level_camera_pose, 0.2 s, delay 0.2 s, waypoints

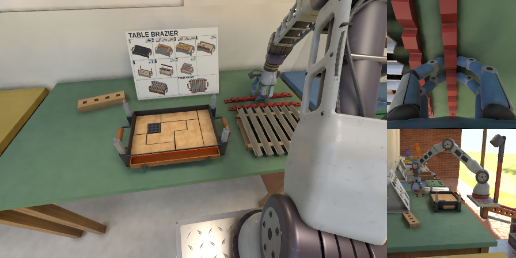R 333 489 637, -1 100 0, -15 0 99, 19, tips 18 -19 144, 18 16 144, -18 16 144, -18 -18 144. Base. Camera 503, 0 76 65, 100 0 0
R583622409499600500485500599019t500500500i500500500m500500500r500500500 B500500500

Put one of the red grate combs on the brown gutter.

R583622409499600500486500599001t500518492i500473487m500472486r500528486
